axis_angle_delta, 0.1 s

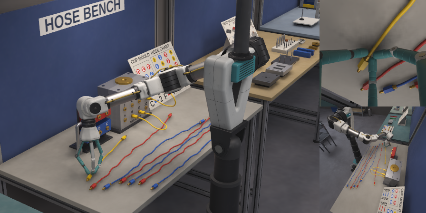R 529 205 12, -21 18 -96, -91 -40 12, 7, tips 0 -16 194, 6 4 192, -5 3 192. Base. Camera -831 1565 1159, 54 -74 -40, -80 -60 0

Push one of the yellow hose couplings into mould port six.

position: -0.1 0.0 0.3; rotation: 0.99 0.14 -0.08 0.1; gripper: 5.6; thumb: 0.0 -2.0 0.6; index: 2.5 1.4 0.8; middle: -2.6 1.5 0.8
base: 0.0 0.0 0.0
